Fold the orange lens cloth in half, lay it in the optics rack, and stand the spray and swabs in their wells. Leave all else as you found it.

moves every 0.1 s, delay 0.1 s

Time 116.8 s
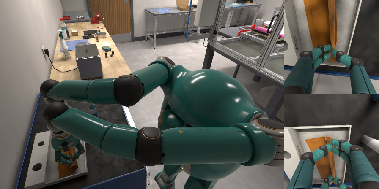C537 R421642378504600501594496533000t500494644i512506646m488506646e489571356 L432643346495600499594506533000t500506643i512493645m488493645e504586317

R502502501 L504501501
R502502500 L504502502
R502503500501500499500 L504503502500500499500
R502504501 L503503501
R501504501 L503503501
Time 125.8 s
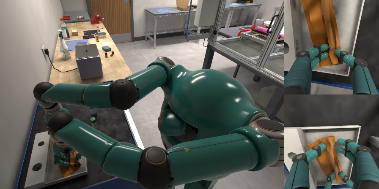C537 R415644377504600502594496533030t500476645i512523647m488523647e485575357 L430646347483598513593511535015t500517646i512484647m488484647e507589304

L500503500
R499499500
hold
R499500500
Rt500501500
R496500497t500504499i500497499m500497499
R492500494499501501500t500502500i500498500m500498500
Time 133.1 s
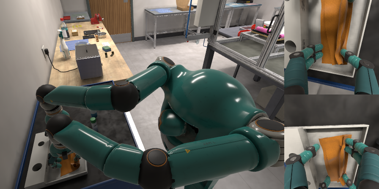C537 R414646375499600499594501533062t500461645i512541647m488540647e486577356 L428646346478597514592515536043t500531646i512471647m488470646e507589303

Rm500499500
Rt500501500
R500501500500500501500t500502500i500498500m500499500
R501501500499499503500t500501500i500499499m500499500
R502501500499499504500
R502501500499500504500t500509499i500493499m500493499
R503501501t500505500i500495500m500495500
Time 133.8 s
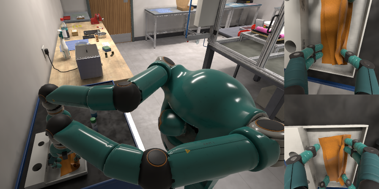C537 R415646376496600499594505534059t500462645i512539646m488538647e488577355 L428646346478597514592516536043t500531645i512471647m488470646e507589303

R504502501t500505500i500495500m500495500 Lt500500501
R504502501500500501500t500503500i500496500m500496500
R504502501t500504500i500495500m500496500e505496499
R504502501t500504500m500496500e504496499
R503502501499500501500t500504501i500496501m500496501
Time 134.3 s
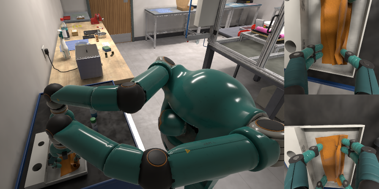C537 R417646376493600498594507534043t500470645i512531646m488530646e491576354 L428646346478597514592516536042t500530646i512471647m488470646e507589303

R502502501500500500500i500496501m500497501
R501502500501500498500t500502500i500496501m500498501
R499503500501500496500t500506498i500497499m500497499
R498503500501500495500t500500499i500499500m500500501 Lt500502500
R498503499502500495500t500499500m500501501
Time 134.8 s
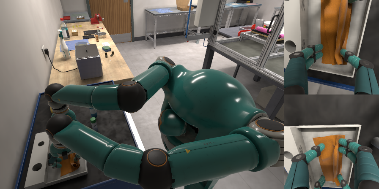C537 R418646377495600499594505534032t500475645i512525646m488524646e491576354 L428646346478597514592516536042t500530646i512471647m488470646e507589303

R498503499502500495500
R499503500501500496500i500500501
R499503500
Rt500499501 Lt500501501
Rm500502501
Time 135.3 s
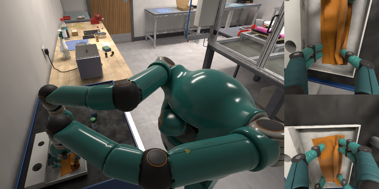C537 R418647376502600501594497534032t500475645i512524647m488524647e487576355 L427646346478597514592516536042t500530645i512471647m488470646e507589303

Rt500497501i500502500m500503501
R499503500t500496501m500504501
R498503500500500501500m500503500
R497503499t500493501i500504500m500506500 Lt500502501
Rt500494501i500503500m500505500
R497502499t500491500i500506500m500508500
R497502499t500493500i500504500m500506500
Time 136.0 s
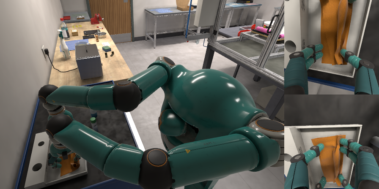C537 R417647376501600501594499534039t500472645i512528647m488528646e487576355 L428646346478597514592516536042t500530645i512471647m488470646e507589303

R497502499t500490500i500507500m500508500
R497502500t500492500i500506500m500507500
R497502500t500492501i500507500m500507501
R497502499t500492501i500507500
R497502499m500499500 Lt500502501
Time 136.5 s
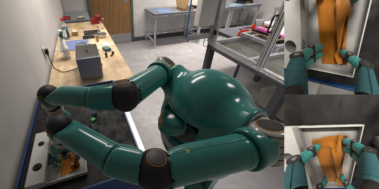C537 R416647376501600501594499534056t500463645i512535646m488538647e487576356 L427646346478597514592516536042t500530646i512471647m488470646e507589303

R496502500t500492500i500506500m500499500
R496502500t500494500
R497502500t500500499i500499500m500499500
R497502500t500502500
R497502500t500501500i500499500m500501499
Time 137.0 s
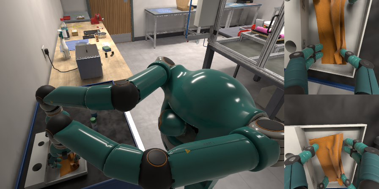C537 R415647375501600501594499534063t500459645i512540646m488537647e486577356 L427646346478597514592516536042t500530646i512471647m488470646e507589303

R497501500t500499500i500501500m500503499 Lt500503500
R497501500m500504500
Rt500497500
Rt500496501 Lt500503501
R499501500500500499500
Rt500496501
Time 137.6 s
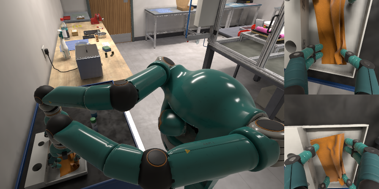C537 R414647375501600501594499534063t500460645i512540646m488541647e485577357 L427646346478597514592516536043t500531645i512471647m488470646e507589303

Rt500497501m500499500
R499500500 L500503500
R499497500t500499500i500499500m500498500 L500501500t500502501m500501500
R500494500t500503500i500498500 L499499500500500501500t500501501
R501492500t500500499i500499500m500499500 L500497500501500501500
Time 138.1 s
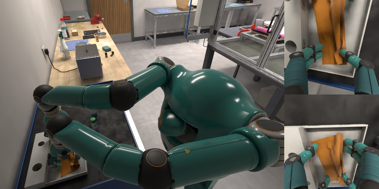C537 R414646375502600501594498534065t500458646i512540646m488540647e485576357 L427645346478597514592516536043t500531646i512471647m488471646e507589303

R501492499500501500500t500502500i500498500m500498500 L501496501t500499500
R500493499t500509498i500493499m500492499 L501497501t500497499i500502500m500501500
R500495498t500505500i500495500m500495500 L501498502501500500500t500496499m500502500
R500497497500500499500t500503500 L501499503502500501500t500498500i500501500m500501500
R499498495t500510499i500492499m500492499 L501500504t500495500i500505500m500505500
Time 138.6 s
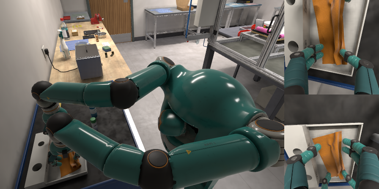C537 R414642375502600501594498533052t500465645i512534646m488534646e485575357 L428643346477596516592516536039t500528645i512472647m488472646e507588302

R497499493t500505500i500496500m500495500 L501500505501499501500t500495499i500504499m500504499
R496500492t500504500i500496500m500495500 L501500506502499501500t500499500i500501500m500501500
R497501494t500503501i500496501m500496501 L501501505502500501500t500495500i500505500m500504500
R498502495 L502502504
R499503496t500502500i500499500m500498500 L502502502m500504500
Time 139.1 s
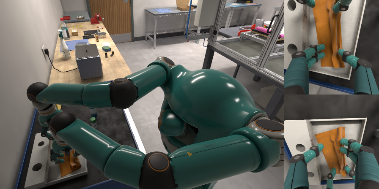C537 R413641371502600501594497533038t500472645i512528646m488527647e485575357 L428643349475595518591517537029t500523645i512477646m488477646e508588301

R500505498t500510497i500493498m500492498 L502503501t500495500i500505500m500504500
R500506499500500501500t500503500i500496500m500497500 L502503501i500505500m500504500
R500506499t500504499i500496499m500496499 L502503500t500496500i500505500m500504500
R500505499t500497502i500501501m500501501 L502503500m500504500
R500504499t500498501i500500501 Lt500496499i500503499m500502500
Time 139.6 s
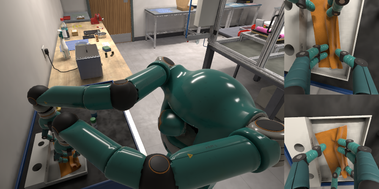C537 R413644370502600501594498533027t500478644i512522646m488522646e485576357 L429645350475595518591517537016t500516645i512484646m488483646e508589300

Lt500492497i500506498m500505498
Lt500488495i500509497m500508497
Lt500492497i500507498
Lt500497500i500503500m500503500
Lt500502502i500499501m500499501
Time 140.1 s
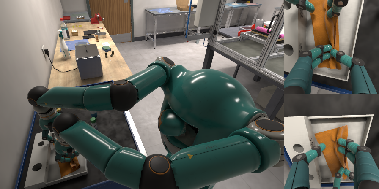C537 R413644370502600501594498533030t500476645i512523647m488523647e485577357 L430645350475595518591517537000t500505641i512493644m488491644e508589300

Lt500503502m500498502
hold
Lt500502501i500499501
Lt500502501m500499500
R500501501 L500501500t500502501i500498501
R500503501 L500503500t500502501
R500505500499500501500 L500505500m500499501
R500505500 L500505500t500506501i500495501m500497501
R500504500 L500504500t500510502i500494501m500496501
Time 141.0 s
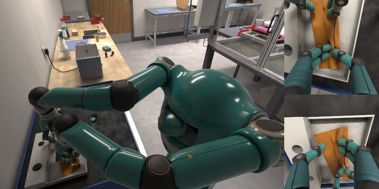C537 R413645370501600500594499533030t500476645i512523647m488523647e485577356 L430646350475595518591517537004t500510644i512490646m488488646e508590300

R500504500 Lt500511501
Lt500511502i500497500
L500503500t500510502
Lm500499500
Lt500508503
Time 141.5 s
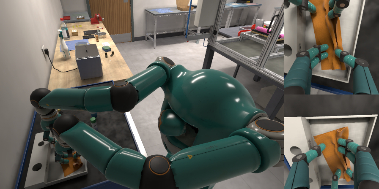C537 R413647370501600500594499533030t500476645i512523647m488523647e485578356 L429646349475595518591517537016t500517644i512484647m488484647e508590300

hold
R500501500 Lt500503501i500502499m500502499
R500502500 Lt500498500i500505499m500505499
R500503500t500497500i500503499m500502499 Lt500496499i500506498m500506498
R501503500
R502503500t500495500i500506500m500505500 Li500502500m500502500
R502503500t500494501 Lt500502502i500500501
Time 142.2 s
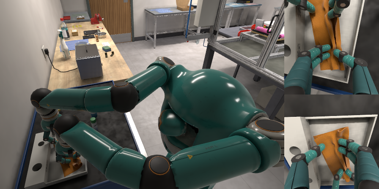C537 R413647370500600500594500533033t500475645i512525646m488524646e485578356 L430646350475595518591517537006t500513643i512489645m488489645e508590300

R502502500t500493501i500505501m500505501 Li500499501m500499501
R502502501t500493501i500505501m500505501 Lt500503502
R502503501t500491501i500506501m500507501
R502503500i500506500m500507500
R502503500t500491500i500508500m500508500
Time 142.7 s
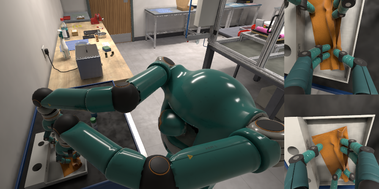C537 R414647371500600500594500533044t500468645i512530646m488529647e486578356 L430646350475595518591517537007t500513644i512489646m488489646e508590300

R502503501t500492500i500507500m500507500
R502503501t500491500i500508500m500508500 Lt500503502
R502503501 Li500499501
R502502501t500492500i500507500m500508500
R502502501i500507500
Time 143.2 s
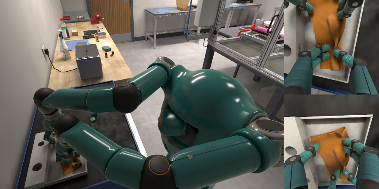C537 R415647371500600500594500533059t500461645i512537646m488537646e487578355 L430646350475595518591517537007t500513644i512488646m488489646e508590300

R502502501t500493500i500508500m500507500
R502502501i500505500 Li500501500
R503502501m500503500
R503502501t500502501i500499501m500498501
Rt500509500i500493500m500493500 Lm500500501
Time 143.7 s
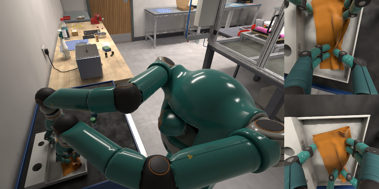C537 R417647371501600500594499533073t500453645i512543646m488543646e488577355 L430646350475595518591517537007t500513644i512488647m488489646e508590300

R501502500t500516499i500488500m500488500
Rt500518498i500486499m500486499
Ri500488499m500489499 Lt500502501m500501500
Ri500492499m500492499
Rt500502500i500495500m500495500
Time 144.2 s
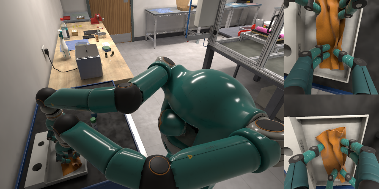C537 R417647371501600500594499533038t500473644i512528645m488529645e488577355 L430646350475595518591517537007t500513644i512489647m488489647e508590300

Rt500500501 Li500501500
Ri500499501
Ri500499501m500499501
Rt500499501i500500501m500500501
hold
hold
